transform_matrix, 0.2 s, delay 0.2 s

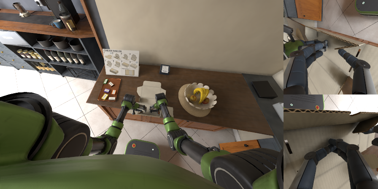R 466 -23 16, -18 48 -86, 0 87 49, 0, tips 0 6 139, 12 3 144, -12 6 144. L 439 62 68, 6 -70 -71, -6 71 -70, 39, tips 0 28 146, 12 -28 146, -12 -28 146. Base. Camera 99 13 939, 50 9 -86, 18 -98 0
right matrix: -0.984 -0.004 -0.180 0.466 -0.092 0.870 0.484 -0.023 0.155 0.492 -0.856 0.016; gripper: 0.000; thumb: 0.000 0.006 0.139; index: 0.012 0.003 0.144; middle: -0.012 0.006 0.144
left matrix: -0.996 -0.062 0.057 0.439 -0.084 0.708 -0.701 0.062 0.003 -0.704 -0.710 0.068; gripper: 0.039; thumb: 0.000 0.028 0.146; index: 0.012 -0.028 0.146; middle: -0.012 -0.028 0.146
base: 0.000 0.000 0.000

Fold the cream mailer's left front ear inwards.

right matrix: -0.981 0.005 -0.194 0.461 -0.090 0.875 0.475 -0.024 0.172 0.484 -0.858 0.009; thumb: 0.000 0.023 0.127; index: 0.012 -0.017 0.133; middle: -0.012 -0.017 0.133
left matrix: -0.996 -0.062 0.057 0.428 -0.084 0.708 -0.702 0.054 0.003 -0.704 -0.710 0.065; gripper: 0.040; thumb: 0.000 0.029 0.146
